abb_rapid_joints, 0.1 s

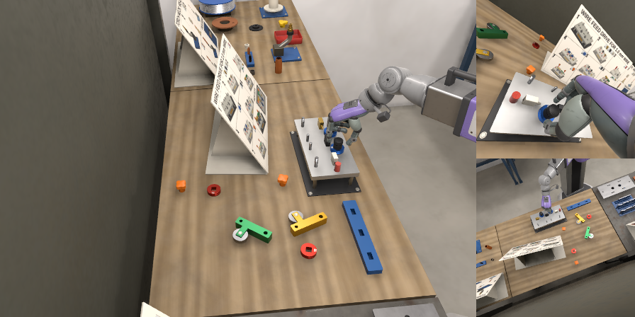R joints 65 85 65 25 -56 -44, 384 -535 112, 1 0 -100, 87 -49 0, 21, tips 15 20 122, 15 75 123, 6 36 87, -8 31 79, -18 32 70. Torso joints 708. Base. Camera 815 267 834, -12 -74 -67, -98 20 -5
MoveAbsJ [65.1,85.3,65.4,25.2,-56.2,-44.3], vmax, fine, tool0;
g_MoveTo 21.0;
Set_thumb [14.7,19.7,121.6];
Set_index [15.3,75.1,123.1];
Set_middle [6.4,36.4,86.8];
Set_ring [-8.4,31.1,78.7];
Set_little [-17.9,31.9,70.2];
Set_torso [707.7];
Set_base [0.0,0.0,0.0];

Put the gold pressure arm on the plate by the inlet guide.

MoveAbsJ [64.9,87.4,64.1,24.3,-57.9,-42.5], vmax, fine, tool0;
g_MoveTo 20.9;
Set_thumb [14.7,19.4,121.9];
Set_index [15.2,75.0,123.1];
Set_middle [6.3,36.0,86.1];
Set_ring [-8.4,31.0,78.3];
Set_little [-17.7,32.1,70.6];
